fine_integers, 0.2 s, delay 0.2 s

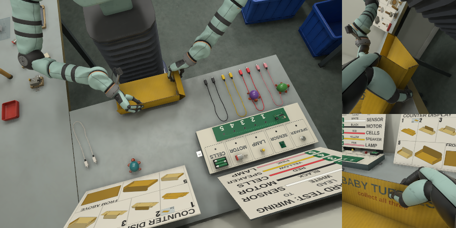R 466 -14 70, 11 71 -70, 99 -7 9, 0, tips 19 37 103, 18 44 106, 4 42 105. L 356 166 21, 24 -23 -94, 7 97 -22, 21, tips 13 -15 104, 18 -52 105, 4 -45 106. Base. Camera 816 71 853, -33 4 -94, 27 96 -6
46595,-1409,7019,-18229,-17584,-8524,0,1948,3669,10291,1789,4376,10588,426,4246,10547,35602,16632,2084,608,28695,-3261,2058,1252,-1524,10407,1754,-5203,10522,364,-4481,10557,0,0,0

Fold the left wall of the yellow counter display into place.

46481,-1404,6411,-18311,-17558,-8401,6,1973,7107,7905,1460,1480,8790,418,2808,9685,35574,16696,2002,601,28703,-3401,1516,1247,-1515,10405,1754,-4408,10536,364,-4134,10451,-5,-5,-1
